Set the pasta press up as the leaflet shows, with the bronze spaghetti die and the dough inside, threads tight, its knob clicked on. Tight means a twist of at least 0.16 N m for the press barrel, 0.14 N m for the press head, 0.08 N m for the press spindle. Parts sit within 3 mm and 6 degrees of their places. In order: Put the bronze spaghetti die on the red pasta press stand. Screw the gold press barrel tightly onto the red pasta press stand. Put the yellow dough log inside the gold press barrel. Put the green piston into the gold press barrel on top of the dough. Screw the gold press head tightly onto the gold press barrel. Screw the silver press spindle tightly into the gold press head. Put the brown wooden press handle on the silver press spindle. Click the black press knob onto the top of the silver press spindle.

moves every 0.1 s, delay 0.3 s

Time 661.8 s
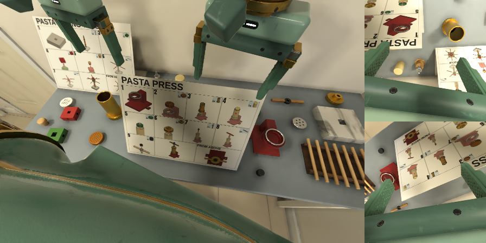C559 R525551299499600501409499542110e590501269 L453555328500600500409500542110e397483285

hold
B499502501
B498506504
B496511507
L498500500 B494516510
B492522514
R499499499 B490527517
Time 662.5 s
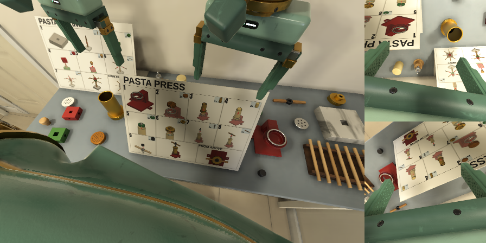C559 R525551299499600501409499542110e591501269 L453555328500600500409500542110e397483286

B488530519
B486534522
B485537524
B484540525
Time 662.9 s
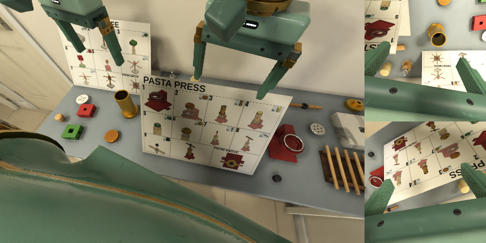C559 R525551299499600501409499542110e592501268 L453555328500600500409500542110e399483286

R499500500 B484541525
B484542526
B483542526
B484540526
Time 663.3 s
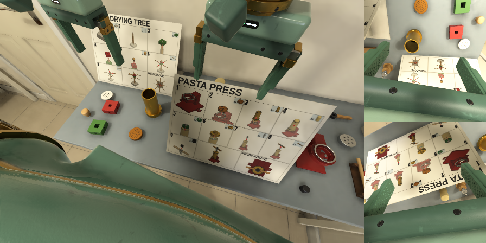C559 R525551299499600501409499542110e593501268 L453555328500600500409500542110e400483286

B485538525
B485536523
B487533521
B489530518
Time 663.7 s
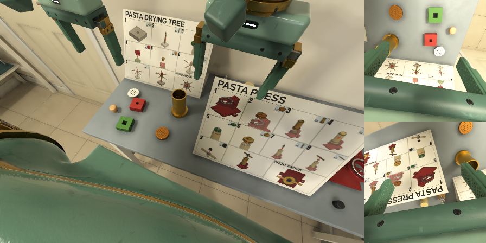C559 R525551299499600501409499542110e591501269 L453555328500600500409500542110e397483285

B490525515
B492520513
B495515510
B497509506
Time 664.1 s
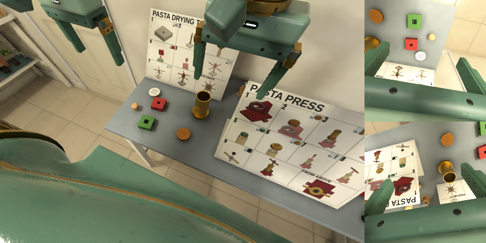C559 R525551299500600501409499542110e591501269 L453555328500600500409500542110e397483285

hold
hold
hold
hold
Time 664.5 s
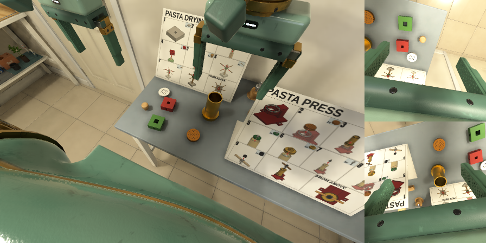C559 R525551299500600501409499542110e591501269 L453555328500600500409500542110e397483285

hold
hold
hold
hold
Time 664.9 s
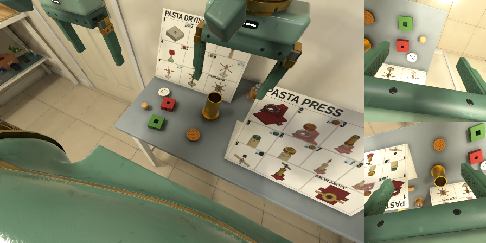C559 R525551299499600501409499542110e590501269 L453555328500600500409500542110e397483285

L498499500
L495499501500498499500
L490498503500495498500e489509495
L485498504501494497500e483515494
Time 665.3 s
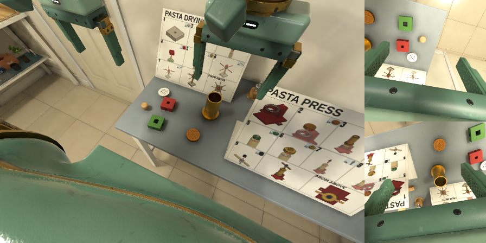C559 R525551299499600501409499542110e590501269 L453555328500600500409500542110e397483285

L482499505501492496500e479519492
L479500506499491495500e478524492
L478503506498491494500e476531493
L480507505498491494500e477535496
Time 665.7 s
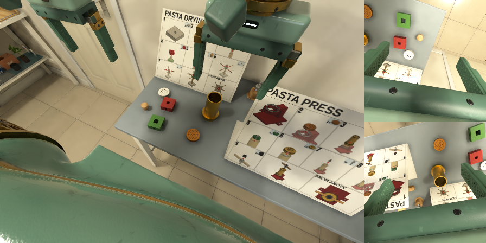C559 R525551299499600501409499542110e590501269 L448555329504600501407503536110e392487283

L482511505497492494500e479540500
L486515506497494494500e483544505
L493518507496497494500e488547511
L500519508495499496500e494547518
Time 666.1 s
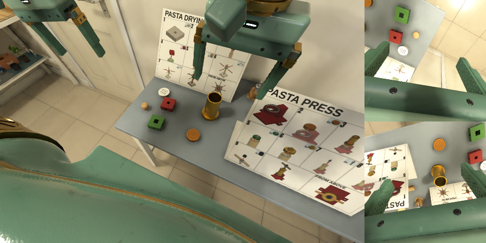C559 R525551299499600501409499542110e591501269 L439557332514599499403514522110e382500280

L507520510496501497500e501542523
L514518511497504499500e506538528
L519515512498506501500
L522511514500507503500e517525535
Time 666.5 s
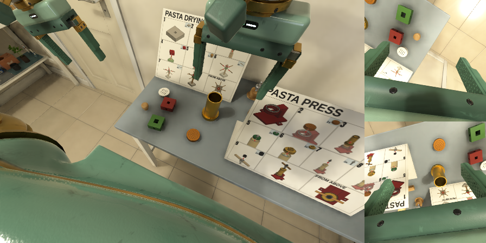C559 R525551299499600501409499542110e591501269 L437565336523597494404523517110e376520285

L523507514501508505500e521517534
L523502515503508506500e522508532
L522498514504508507500e524502530
L520495513505507508500e524499527
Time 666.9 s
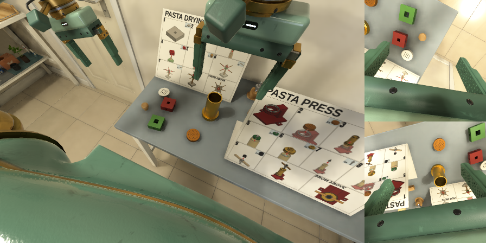C559 R525551299499600501409499542110e591501269 L445571342520597490406522526110e381535298

L517494512506506507500e519495520
L513493510506505506500e517493516
L510493508504504505500e515492513
L507495505503503504500
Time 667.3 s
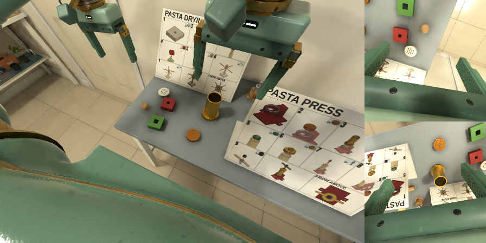C559 R525551299499600501409499542110e590501269 L454570347509599493407511536110e392536311

L504497503
hold
L500499499501500500500
hold
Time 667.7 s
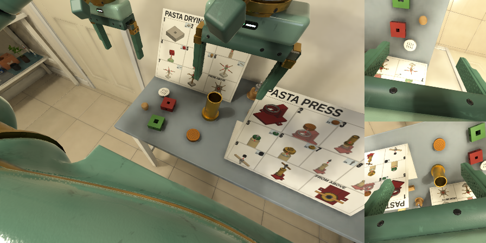C559 R525551299499600501409499542110e590501269 L459568351500600499410500543110e398534317

hold
hold
hold
hold
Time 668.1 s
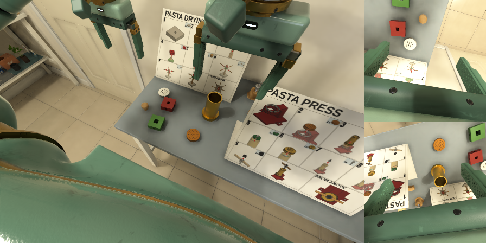C559 R525551299499600501409499542110e590501269 L459568351500600500410500543110e398533317

hold
R499509501500500500466
R497520503
R495532505
R494542507500501500500
R493549508
R493552508
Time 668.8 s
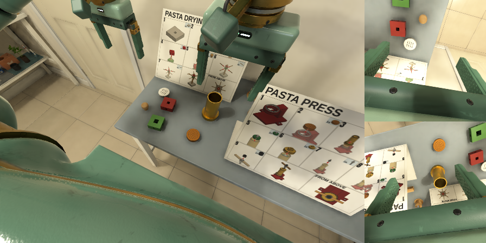C559 R525555299499600501409499542078e590504271 L459568351500600500410500543110e398533317

R493552508
R493553509501501500500e494536510
R492553509
R492553509
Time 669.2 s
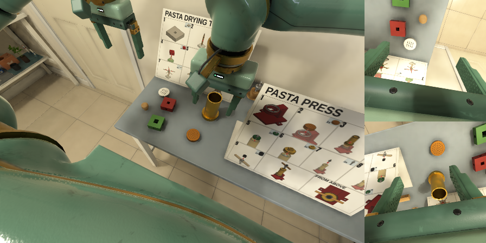C559 R522573303499600500410499543076e588516276 L459568351500600500410500543110e398533317

R492553509501501501500
R492553509
R494550509501501500500
R495544508
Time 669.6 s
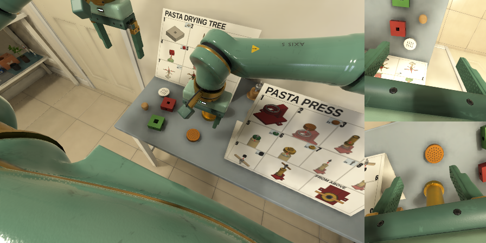C559 R519597306500600500410500544076e583531280 L459568351500600500410500543110e398533317

R496533506
R498521504
R499511502
hold
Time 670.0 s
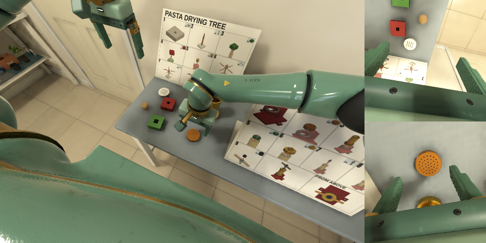C559 R515622311500600500411499545076e577544282 L459568351500600500410500543110e398533317

hold
hold
hold
R501507500
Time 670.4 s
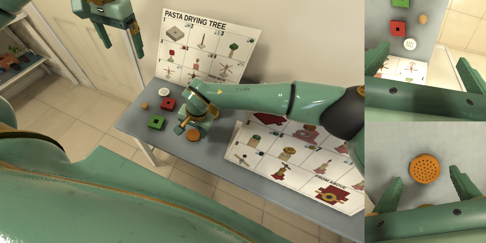C559 R515628312499600501411499545076e575548282 L459568351500600500410500543110e398533317

R501516500e499514498
R501518500
R501515500
R500509500 L499499499
hold
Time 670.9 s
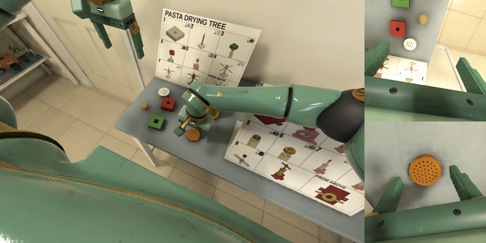C559 R515632312499600501411499545076e575551281 L459567351500600500410500543110e398533317

R500500499
R500500499500500500460
R500500499500500500460
R500499499500500500460
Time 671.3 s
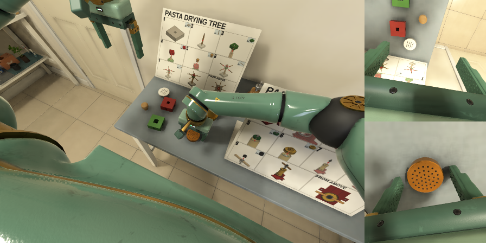C559 R515636312499600501411499545076e574554281 L459567351500600500410500543110e398533317

R500499499500500500460
R500499500500500500490
R500499500500500500490
R500499500500500500490
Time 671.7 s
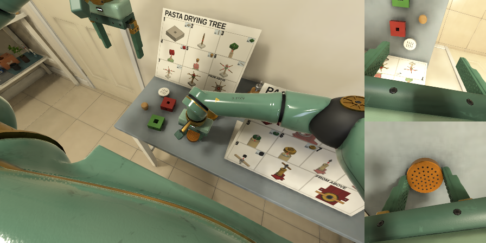C559 R515636312499600501411499545055e574554281 L459567351500600500410500543110e398533317

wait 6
R499498499
hold
hold
hold
R500491500
R500482500 L501500499500500500470
R502476499 L508503498500499500500
R503473497 L517506497500497500500
R506473497 L528510496500495500500
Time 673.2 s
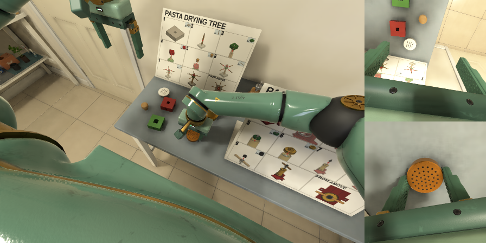C559 R515635312499600501411499545055e574553281 L459567351500600500410500543110e398533317

R509473496 L536515494500493500500
R516471493 L542518493500492500500
R522468489 L545518493500491500500
R530467486 L547519492500491500500
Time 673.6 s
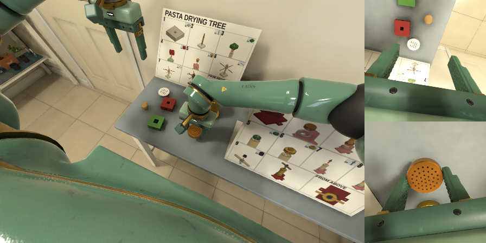C559 R516624311499600501411499545055e578546281 L466570350500600500408500539080e403534321

R535466485e538480483 L547520491500492499500
R536467484e537481480 L547519491501492499500
R536469483e534478478 L547519491501491499500
R536470483 L547519492500491499500
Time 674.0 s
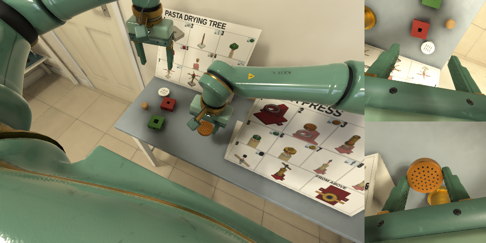C559 R524612308499600502411499545055e589536278 L482577348499600499404499528080e417536329

R538471483 L548520492500491499500e544513506
R541475482 L548519491501491499500e545514503
R541479481 L547519491501492500500
R539483482 L543518492500492499500
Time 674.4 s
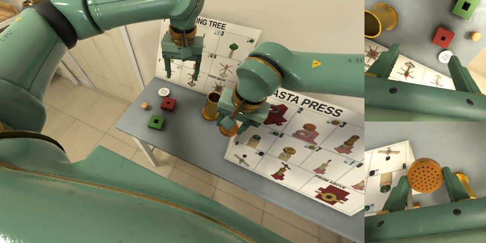C559 R540599301499600502411498545055e605527269 L503587345499600499401499515080e435540334

R535487483 L536517493500493499500
R527491488 L526514496501495499500
R518494492 L517511498501497499500
R509497496 L508506499
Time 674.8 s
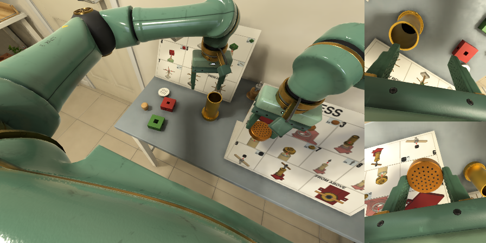C559 R557588293499600502411498545055e619521254 L524596341499600499400499502080e454545334

hold
hold
hold
L500507500
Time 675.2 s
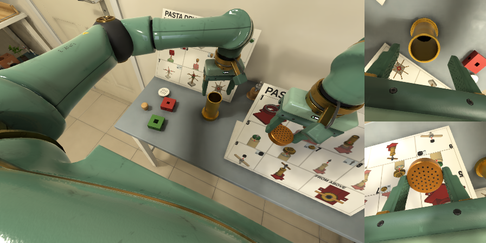C559 R568585289499600501411499545055e624519245 L534602340499600500400499495080e463548333

L500516500
L500522500
L500525500
R500498499 L499522500
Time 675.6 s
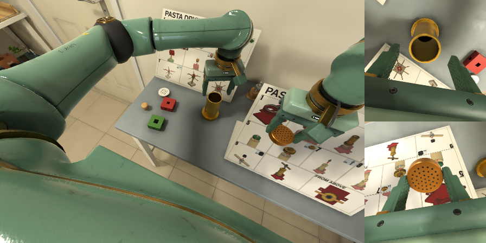C559 R568585289499600501411499545055e624519245 L535602340500600500400500495080e463549333

L499516499
L499509499
hold
hold
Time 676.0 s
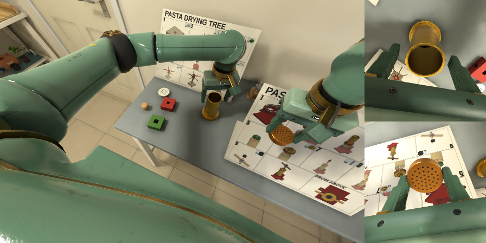C559 R568585289499600501411499545055e624519245 L535612340499600499400499495080e463555331

L500499500500500500460
L500499500500500500460
L500499499500500500460
hold
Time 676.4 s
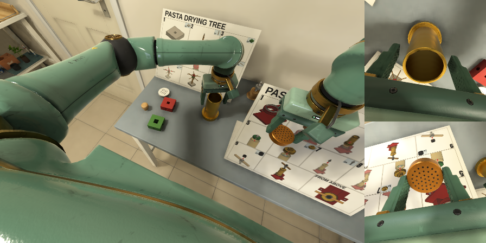C559 R568585289499600501411499545055e624519245 L534616340500600500400500495080e463557331

hold
hold
L499499500500500500460
L499499500500500500490
L499499500500500500490
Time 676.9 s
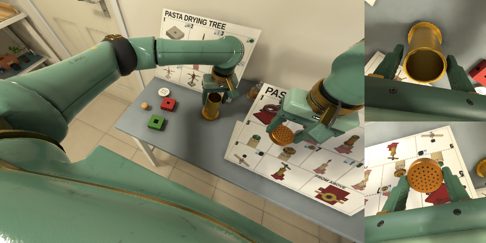C559 R568585289499600501411499545055e624519245 L535616340500600500400500495057e463556331

L500499500500500500490
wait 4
L500491500
L499482500e498493503
L498474500
L496471499
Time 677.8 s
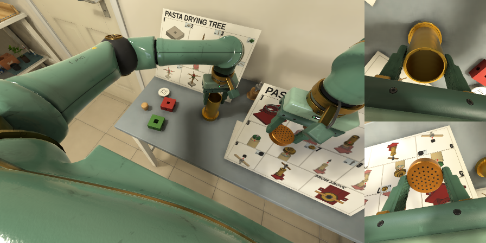C559 R568585289499600501411499545055e624519245 L535615340499600499400499495058e463556331

L492469500
L487470500
L478470502
L469470503
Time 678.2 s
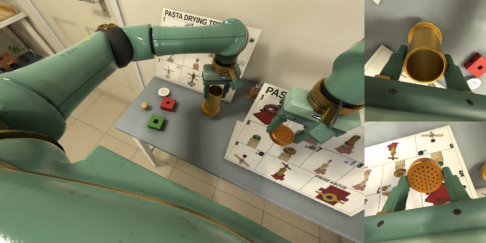C559 R568585289499600501411499545055e624519245 L533605340500600499400500495058e462551332

L461470504
L457471504
L456472505e458487498
L456472505
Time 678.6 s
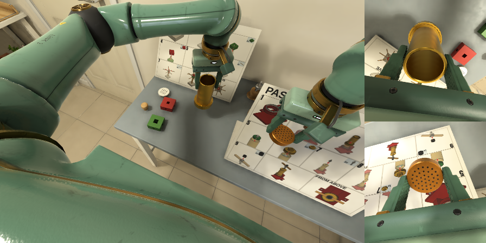C559 R568585289499600501411499545055e624519245 L522593341500600500400500495058e452543334

L456471504
L456472503
L458474503
L464477503
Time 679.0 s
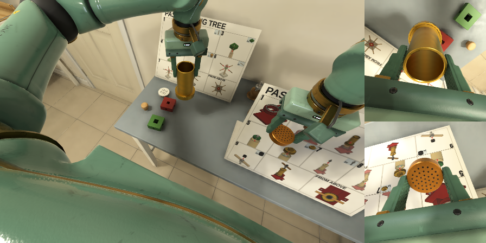C559 R568585289499600501411499545055e624519245 L506583343500600500400500495058e434537334

L473482502
L482488501
L491493500
L497496500
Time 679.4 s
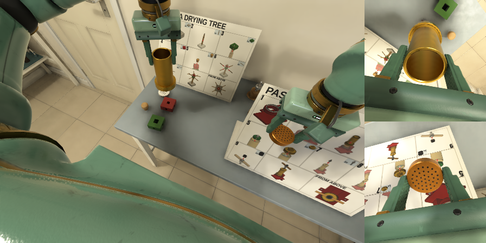C559 R568585289499600501411499545055e624519245 L487572345500600500400500495058e419531329

hold
hold
hold
B502497495
B505492486
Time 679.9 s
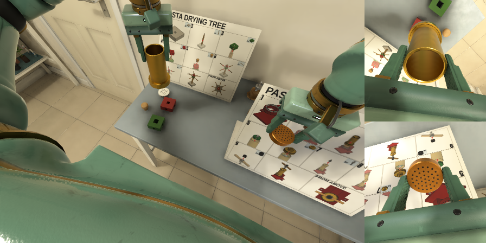C559 R568585289499600501411499545055e624519245 L483570345500600499400500495058e415529327

L502497499 B509486477
B512480467
B515475459
B518470452
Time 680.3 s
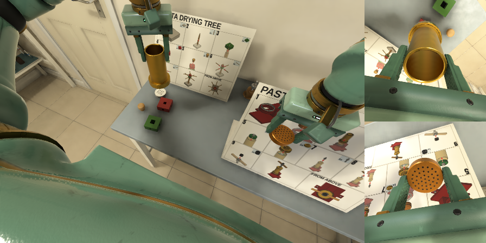C559 R568585289500600501411499545055e624519246 L483570345500600499400500495058e413529326

B520466445
B521463440
B522461437
B523460436
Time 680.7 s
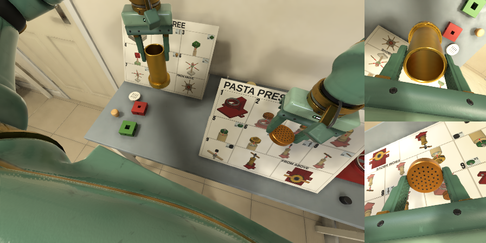C559 R568585289500600501411499545055e622519247 L483570345500600499400500495058e410529325

B523460435
B522461437
B522462439
B520465444
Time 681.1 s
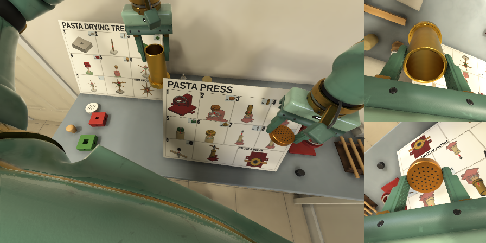C559 R568585289499600501411499545055e621519247 L483570345500600499400500495058e409529325

B518469450
B516474458
B513479465
B509484474
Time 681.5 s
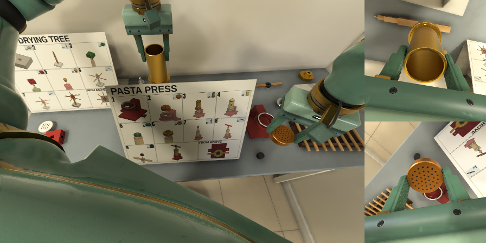C559 R568585289499600501411499545055e621519247 L483570345499600499400499495058e410529325

B506490484
hold
hold
hold
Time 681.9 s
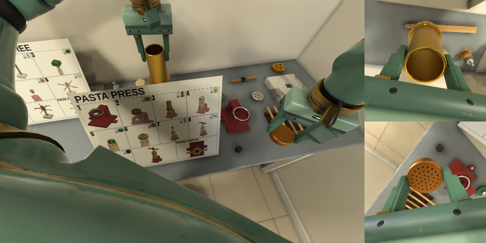C559 R568585289499600501411499545055e623519245 L483570345499600499400499495058e413529327

hold
hold
hold
hold
